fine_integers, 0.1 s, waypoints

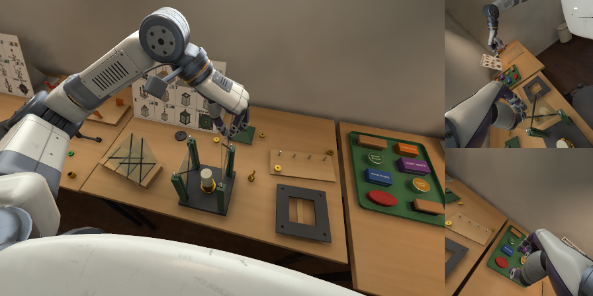R 416 -407 1107, 0 0 -100, 100 -2 0, 22, tips 15 21 124, 15 73 125, 6 43 74, -10 40 66, -21 40 59. L 401 70 1111, -3 -5 -100, 0 100 -5, 0, tips 15 -37 124, 24 -51 126, 6 -52 124, -10 -43 57, -22 -42 52. Base. Head 14 55. Camera 120 17 1454, 56 14 -82, 24 -97 0
41610,-40687,110679,22437,21957,24,2222,1500,2113,12426,1497,7330,12485,600,4342,7402,-1015,4049,6604,-2117,3954,5938,40093,6990,111116,43,-31111,833,0,1534,-3745,12436,2415,-5144,12608,644,-5188,12422,-1005,-4269,5672,-2160,-4157,5184,0,0,0,2398,9610

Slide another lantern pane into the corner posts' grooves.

41633,-40605,110735,22437,21956,26,2206,1490,2065,12420,1486,7285,12479,583,4398,7399,-1024,4011,6550,-2087,3957,5952,40057,7065,111182,41,-31113,833,0,1591,-4543,12177,2222,-4533,12396,558,-4804,12202,-1047,-4215,5616,-2185,-4151,5213,8,-2,9,2514,9578
